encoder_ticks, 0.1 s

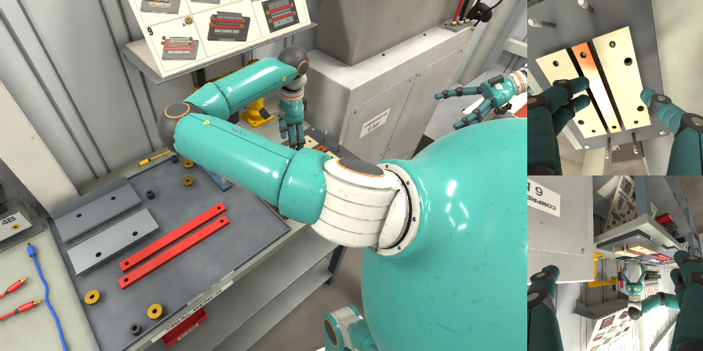R joints 13 58 27 119 110 -80 -138, 398 -284 151, 26 79 -56, -95 31 0, 126, tips 0 -75 146, 12 74 147, -12 74 147. L joints 89 64 -59 112 -91 94 69, 460 173 98, -2 -1 -100, 100 3 -2, 58, tips 0 38 145, 12 -37 146, -12 -37 146. Torso joints 416. Base. Camera -146 431 683, 64 -20 -74, -29 -96 0
2197,2710,2351,3403,3300,1136,477,126,0,-75,146,12,74,147,-12,74,147,3064,2771,1373,3323,1009,3115,2837,58,0,38,145,12,-37,146,-12,-37,146,416,0,0,2048

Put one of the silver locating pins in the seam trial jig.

2197,2710,2351,3404,3300,1136,478,126,0,-75,146,12,74,147,-12,74,147,3047,2816,1384,3354,1020,3110,2728,58,0,38,145,12,-37,146,-12,-37,146,416,0,0,2048
